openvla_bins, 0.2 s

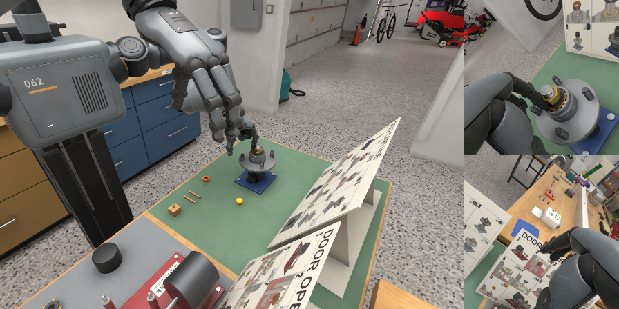R -42 -63 347, 0 82 57, 78 36 -52, 96, tips 17 -13 122, 29 106 123, 6 107 125, -18 107 121. L 33 -24 763, 2 81 58, -84 33 -43, 46, tips 16 -1 123, 27 -84 125, 6 -44 75, -13 -40 66. Camera 554, 0 -82 -57

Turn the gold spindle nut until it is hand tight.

128 128 128 128 128 128 255 128 128 128 128 128 128 128 128 128 128 128 128 137 130 126 128 128 128 138 128 128 128 128 126 128 128 128 128 128 128 128
